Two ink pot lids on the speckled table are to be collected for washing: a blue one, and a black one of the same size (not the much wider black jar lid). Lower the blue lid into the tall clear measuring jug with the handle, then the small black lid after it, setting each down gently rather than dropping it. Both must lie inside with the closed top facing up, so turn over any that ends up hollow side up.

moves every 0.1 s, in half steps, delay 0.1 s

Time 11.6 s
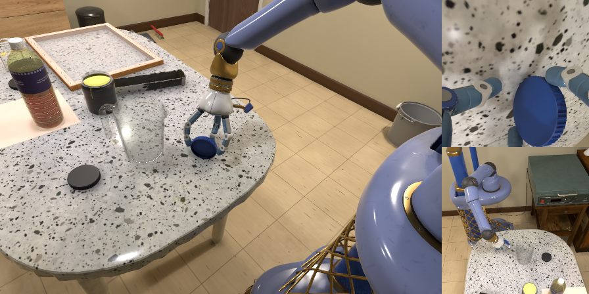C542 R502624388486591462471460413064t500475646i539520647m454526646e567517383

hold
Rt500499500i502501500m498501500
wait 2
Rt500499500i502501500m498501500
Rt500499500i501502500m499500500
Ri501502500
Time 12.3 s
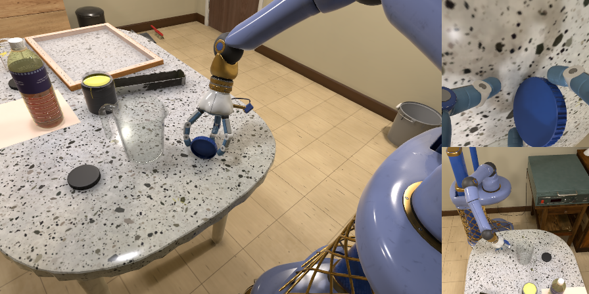C542 R502625388486592462471460413069t500474647i541521647m452527646e567517383

Ri501502500
Ri501502500m501500500
Ri501502500
Ri501502500
Ri502501500
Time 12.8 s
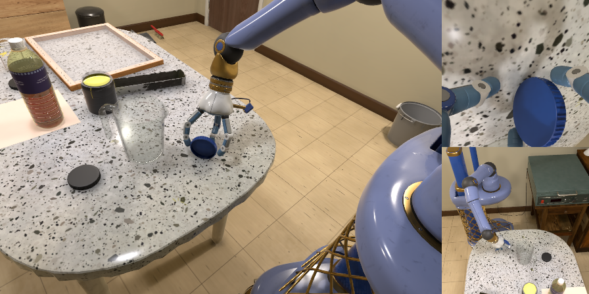C542 R502625388486592462471460413071t500474647i543525647m453527646e567517383

Ri502501500
R500498497503500500500i506503500m499501501
R496484492512496497500
R492470484522492494500
R489466479526490492500
R490470477527490491500
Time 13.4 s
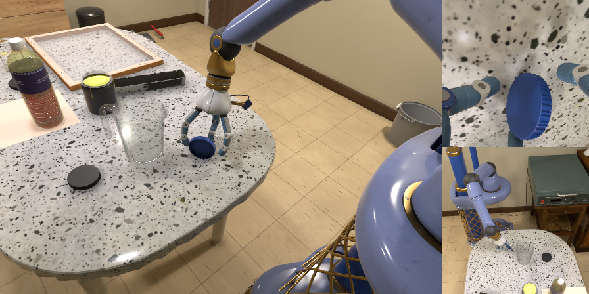C542 R501620386491596474474473407076t500474647i548527647m452528647e563507377

R489472474529490492500
R491472473528490493500
R493478477522492494500
R495486484516494495500
R496492489512496497500
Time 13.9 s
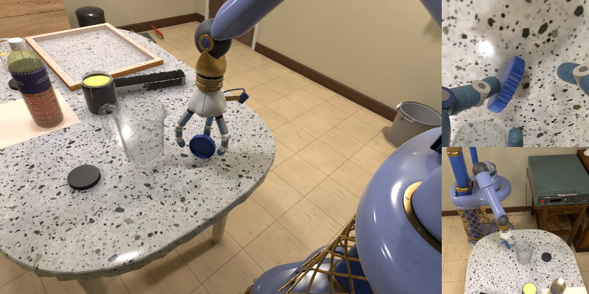C542 R499614381498600495480495402076t500474647i548528647m452528647e556495364

R498496493507496498500
hold
hold
hold
R496498499500504500500
R492500501500506500500
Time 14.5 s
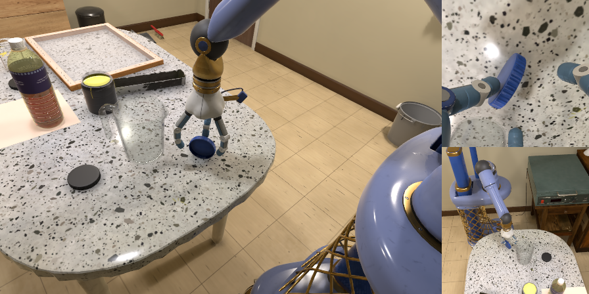C542 R499614380499600498482498402076t500474647i548528647m452528647e554494362

R494500501
hold
hold
Ri486492500m514492500
Ri492496503m508495503
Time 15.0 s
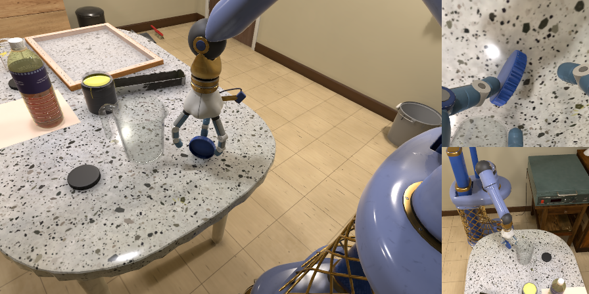C542 R498614380499600498479498402072t500474647i546526647m454527647e554494362

Ri494497503
Ri494497503m506496503
Ri492496502m507496502
Ri491495501m508495502
Ri490494500m509495501
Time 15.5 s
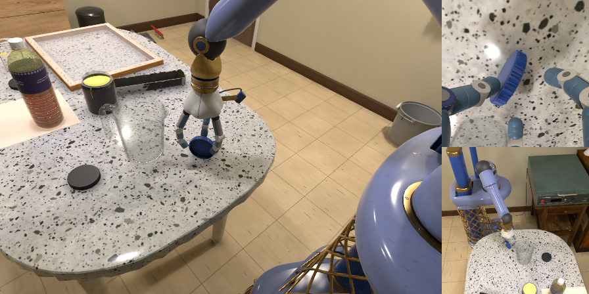C542 R498614380499600498479498402054t500474647i534520651m465520651e554494362

Ri489494499m510494500
Ri489494499m511494499
Ri490494499m511493499
Ri490494498m511494498
Ri490494498m511494498
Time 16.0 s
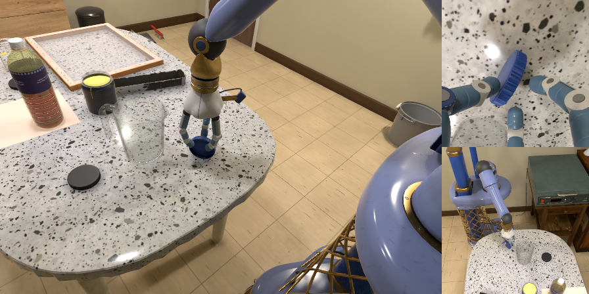C542 R498614380499600498479498402031t500474647i519511650m480511650e554494362

Ri489494497m511494497
Ri491495497m510494497
hold
Ri497498499
hold
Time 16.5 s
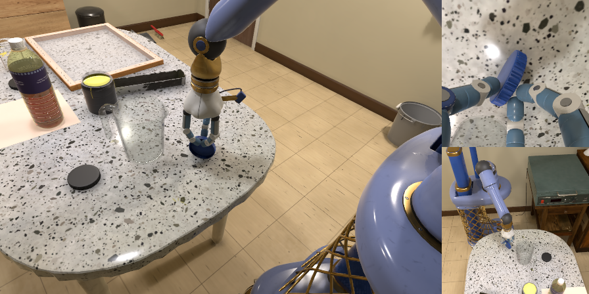C542 R498614380499600498479498402013t500474646i508504647m493504647e554494362

hold
hold
R500498500
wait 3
Rt500503500
hold
Rt500503500
hold
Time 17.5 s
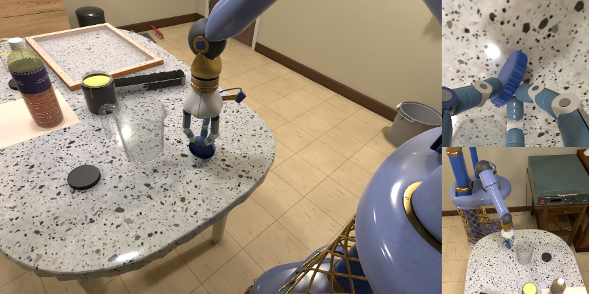C542 R498613380499600498479498402011t500477647i507504647m493504647e554494362

Rt500502500
Rt500503500
Rt500504500
Rt500504499
Rt500503498i499499500
Rt500502497i499498499
Ri498496498m501498498
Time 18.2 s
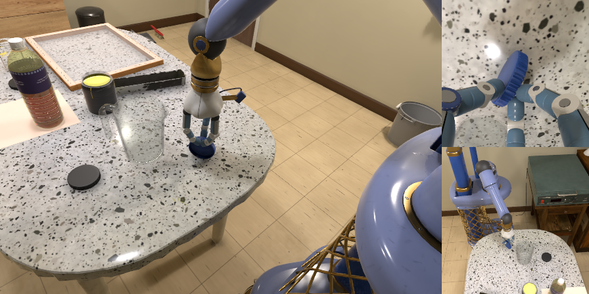C542 R498613380499600498479498402010t500478646i507505647m493505647e554494362

Rt500501498m501497498
Rt500499501i499499500m500499500
hold
hold
Rt500502500i500500499
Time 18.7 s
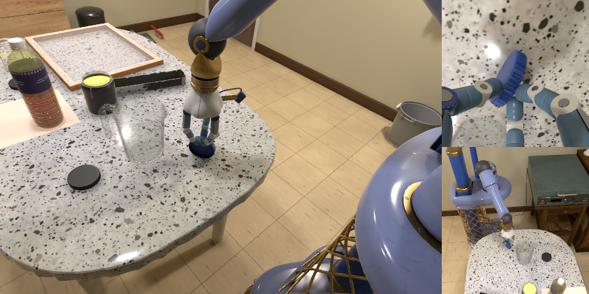C542 R498613380499600498479498402011t500476646i507504647m492504647e554494362

Rt500502499
hold
hold
hold
R497492500
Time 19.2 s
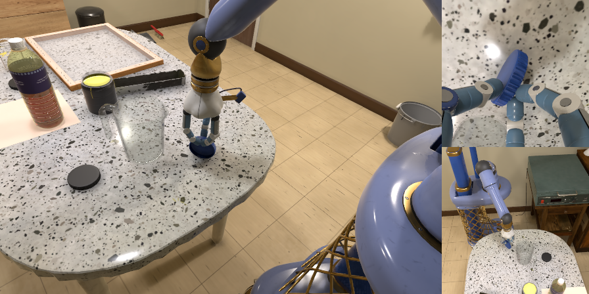C542 R498613380499600498479498402011t500477646i507505646m492504647e554494362

R497482500503500500500
R497472500
R494462501504500498500
R492448501506500499500
R490434500506500499500
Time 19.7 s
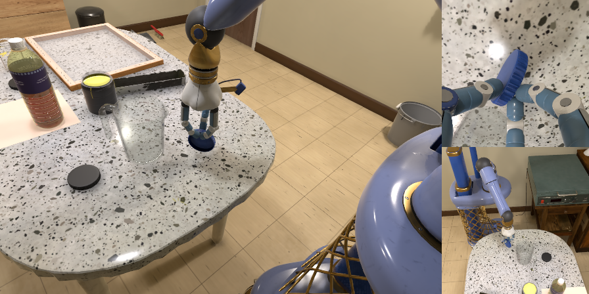C542 R496605381499600501479501402011t500477646i508505646m492504647e555489358

R490422497507500498500
R487416498507500498500
R487410498508500499500e518466473
R484408501510500497500
R473412502510500497500
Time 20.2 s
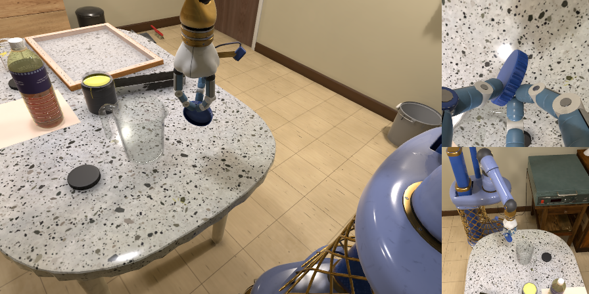C542 R493582381501600509479509403011t500477646i508505646m492504647e559480351

R454424501510500497500
R435442503511500496500
R421464505512500497500
R412484504511500498500
R410500502511500498500
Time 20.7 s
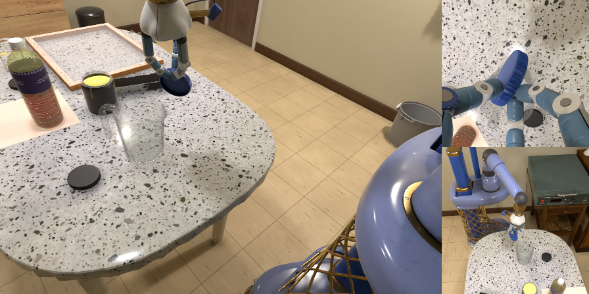C542 R476568382503598518480519404011t500477646i508505646m492504647e548485347

R419512501510500497500
R430518500508500499500
R450520500
R469524501504500501500
R484522501
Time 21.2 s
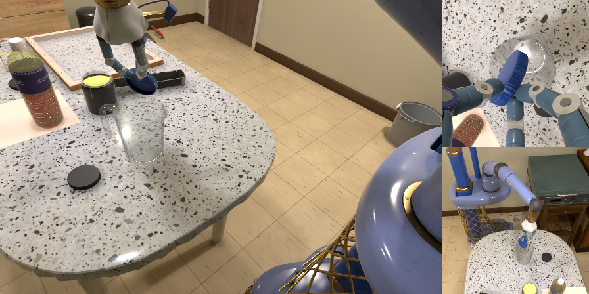C542 R460572382505597524480524405011t500477646i508505646m492504647e534502344

R493516500
R497508500
R499502502502500501500
hold
hold
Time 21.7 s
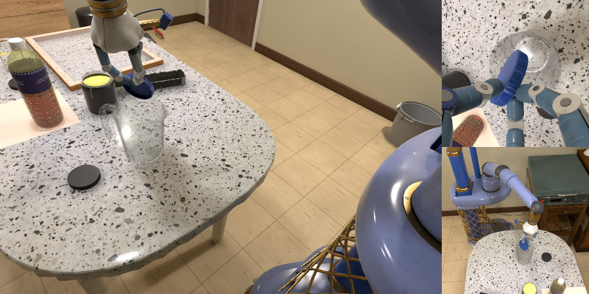C542 R459574383505597525479525405011t500477646i508505646m492504647e533503344

R500506500497500500500
R503516500496500502500
R502526501
R502534501
R499546504
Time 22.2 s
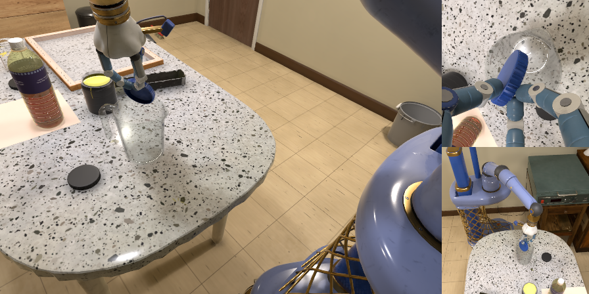C542 R459581383504597523479523405011t500477646i508505646m492504647e533504345

R501554508
R504558511
R504554511
R503548510
R501542506
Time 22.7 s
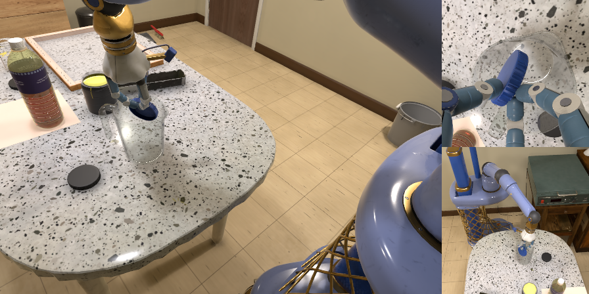C542 R460594385504597523479523405011t500477646i508505646m492504647e531509347

R502536501
R500528500
R500522500
R500520500
R501516498
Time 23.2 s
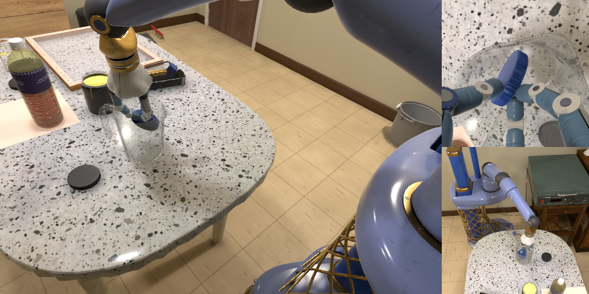C542 R460602385504597523479523405011t500477646i508505646m492504647e530513348

R500512500
R500510500
R500510500
R498512499
R500512497
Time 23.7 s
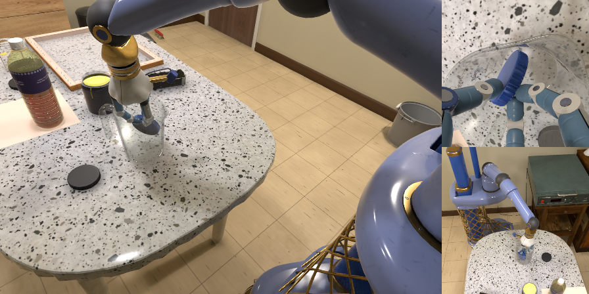C542 R460605385504597523479523405011t500477646i508505646m492504647e530515348

R500512497
R501512498
R500512500497500500500
R498512499494500501500
R498512499494500501500
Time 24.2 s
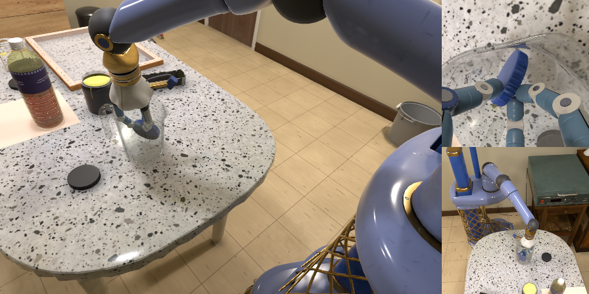C542 R460608385503598521479522405011t500477646i508505646m492504647e529517349

R500514497494500501500
R500514497493498502500
R500512497493498502500
R500508497494500501500
R500506497
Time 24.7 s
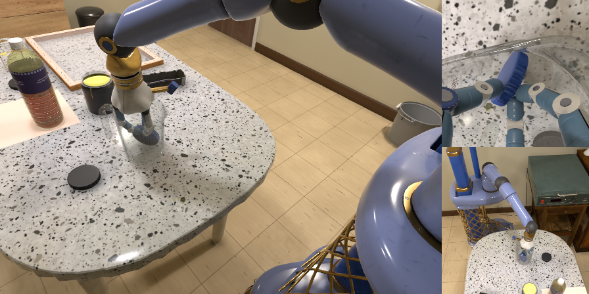C542 R459612384502599516480516403011t500477646i508505646m493504647e529519351

R498504499497500500500
hold
hold
Rt500498500
hold
hold
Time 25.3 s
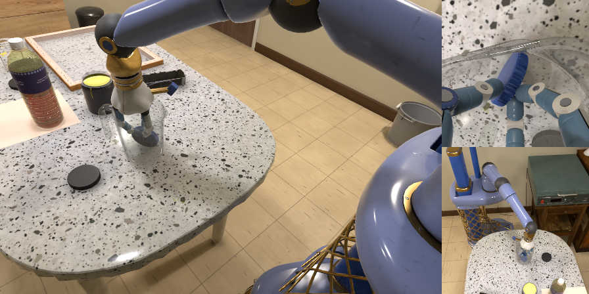C542 R459612384502599515479515403011t500477646i507504646m493504647e529520351

hold
hold
Rm500501500
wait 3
Rt500496501
R503498500497500500500t500494501
R501496498492500501500t500492501
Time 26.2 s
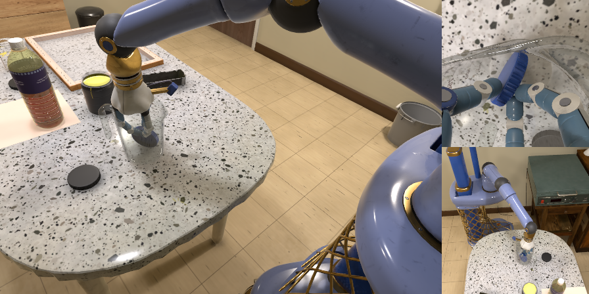C542 R459612384502599514480515403011t500475646i507504646m493503647e530520351

R499494494488500503500t500493500
R498494493482500504500
R496494492479500504500t500497499
R499494492476500505500
R499496492476500505500
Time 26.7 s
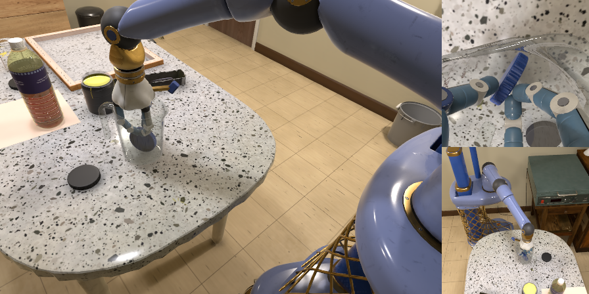C542 R459611381499600498479498402011t500473646i507501646m494501646e532522356

R499498494474500505500
R499500492474500505500
R500502493478500503500
R500502493482500504500t500502502
Rt500504502
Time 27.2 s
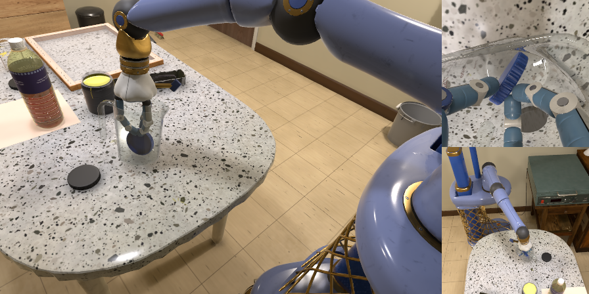C542 R458609380495598481480480404011t500473646i507501646m494500646e533528360

Rt500505502
Rt500504500i501500500m499501500
Rt500501499i500500499m500501500
Rt500498498i499500500
Rt500511499
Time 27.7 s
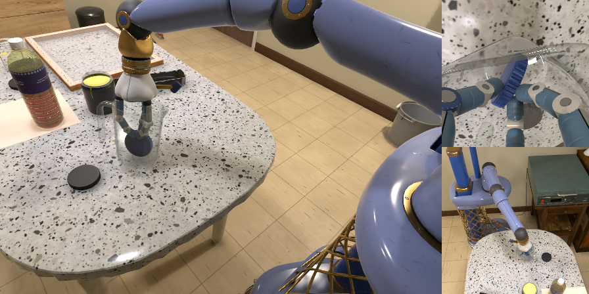C542 R458610379494597478480477405010t500477647i507504646m493504647e533529360

Rt500510501
Ri500499500
Rt500506500i499496499m501496499
Ri499495498
Rm502494498
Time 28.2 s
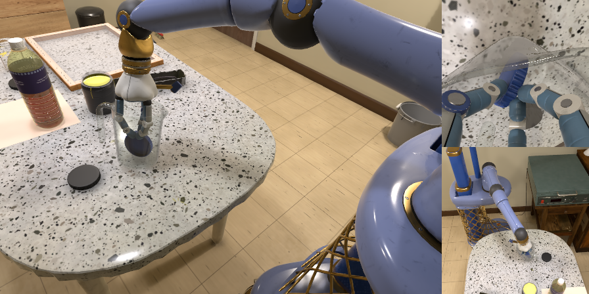C542 R458610379494597478480477405010t500482650i508507647m492507648e533529360

hold
hold
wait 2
Rt500490499
Rt500492497
Rt500492497
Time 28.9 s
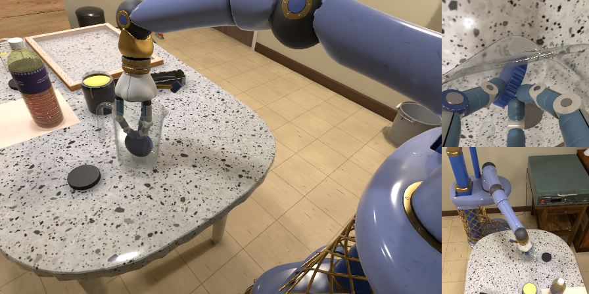C542 R458610379494597478480477405011t500474648i508503646m493502647e533529360

Rt500492497
Rt500487499
Rt500483501i499502500m501502500
Rt500481503i499504500m501505500
Rt500487504i498506500
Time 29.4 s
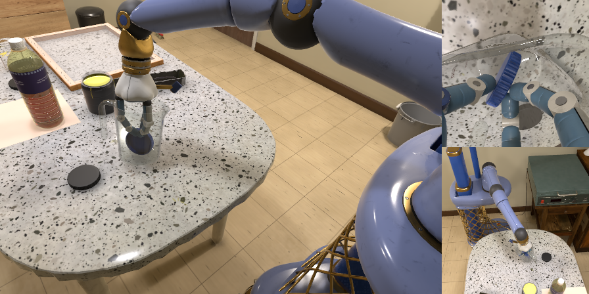C542 R458610379494597478480477405016t500465648i507498645m495496645e533529360

Rt500494504m501508501
Rt500500503
hold
Rt500510497
Rt500508496i498500499m501501499
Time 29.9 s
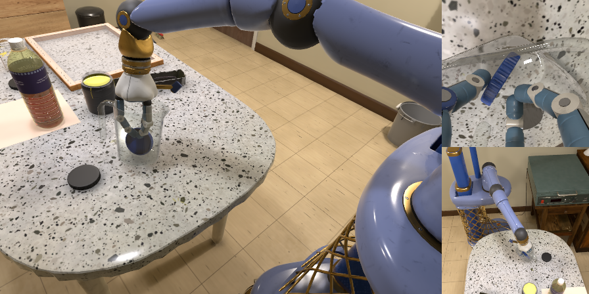C542 R458610379494597478480477405017t500464652i507504646m494503647e533529360

R500500500503500500500
R499502502506500499500t500503496
R499502502510500497500t500500497m501501500
R500504503515500496500t500495499
R502506504518500496500
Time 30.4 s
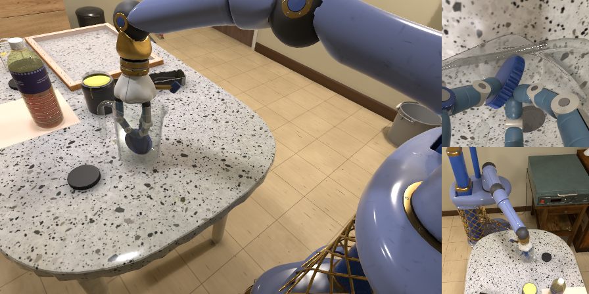C542 R458610380496599485480485403010t500474646i507502646m494501647e533527358

R502506501515500496500
R502506504515500496500
R502506504517500498500e496486495
R502506504515500496500
R500504503512500497500
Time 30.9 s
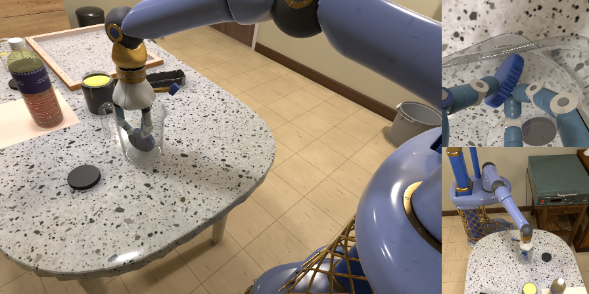C542 R459612381499600500479499402011t500472646i507502646m494500647e532523356

R499502502510500497500
R500502503507500500500
R500500503504500501500
hold
hold
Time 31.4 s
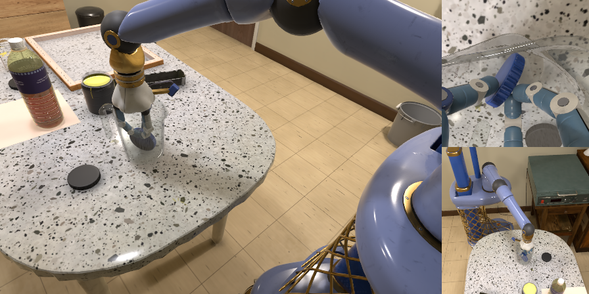C542 R459613382500600505479505402011t500472646i507502646m494500647e531522354

Rt500500501i494499496m502503498
Ri492500495m500506499
Rt500501500i490500494m499510500
Rt500500499i489500493m500512499
Rt500498498i488499493m502512499
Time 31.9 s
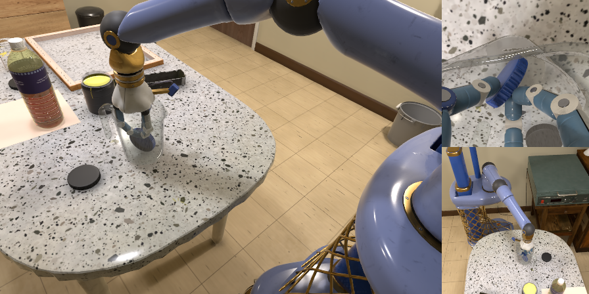C542 R459613382500600505479505402009t500475646i504503644m493502646e531522354

Rt500495498i488497492m504511498
hold
hold
Rt500491503i499497499m508500495
Rt500486504i499495498m511501494
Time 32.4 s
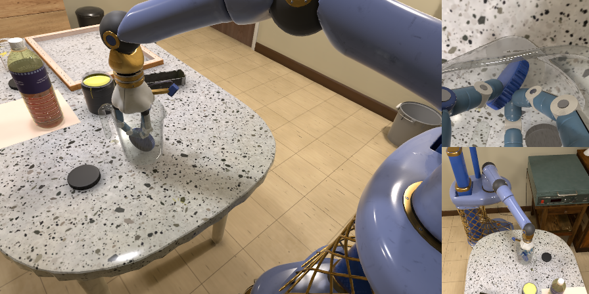C542 R459613382500600505479505402008t500474646i504502644m493501645e531522354

Rt500483504i498494497m513502494
Rt500485502i495496495m513505494
Rt500496500i500499498m506507497
Rt500506497i501505499m501509499
Rt500514494i501510501m496511501
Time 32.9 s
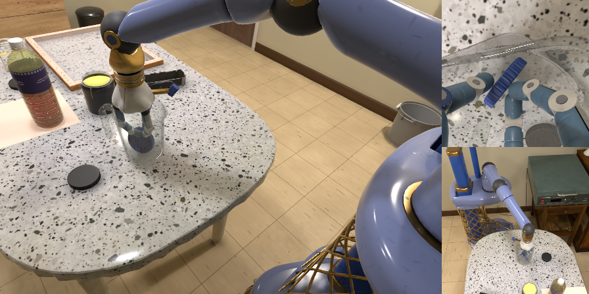C542 R459613382500600505479505402011t500470648i509497644m498501644e531522355

Rt500516493i500514502m494509502
Rt500514493i501514502m490505503
Rt500508495i501511501m486499503
hold
Rt500483506i504488499m497488499
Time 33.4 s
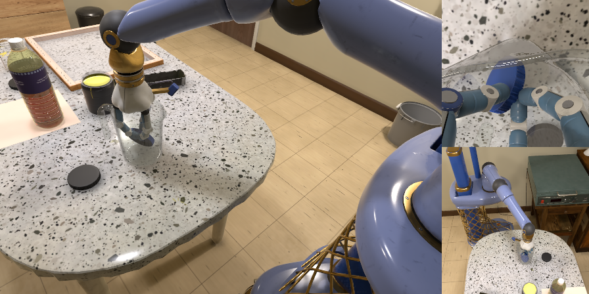C542 R459612382500600506479506402009t500485643i504510645m491508647e531522354

Rt500475507i504489499m500486497
Rt500474506i506490499m503485495
Rt500479503i509492500m502490496
Rt500493500i511497502m500500499
Rt500510497i512505504m498511503
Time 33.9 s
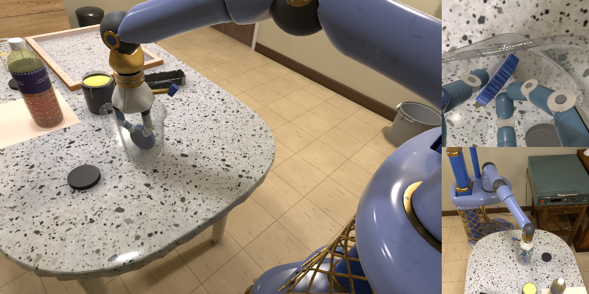C542 R459613382500600505479505402027t500458651i509493643m495490642e531522354

Rt500521495i500513503m495516505
Rt500525492i501514503m494517506
Rt500523491i499514503m493518506
Rt500521490i499512501m491515505
Rt500510496i499505501m490508504
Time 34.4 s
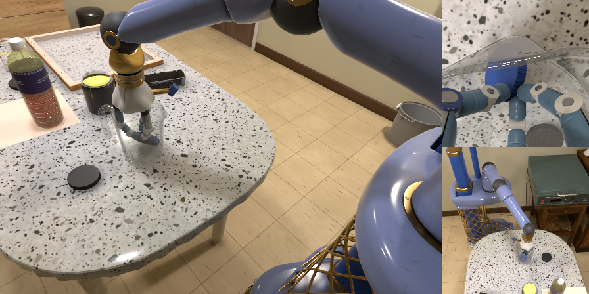C542 R459613382500600505479505402007t500492640i508510647m491511648e531522354

Rt500493505i499495499m491496501
Rt500475511i500486498m498487498
hold
Rt500484504i502492498
Rt500489500i503495498
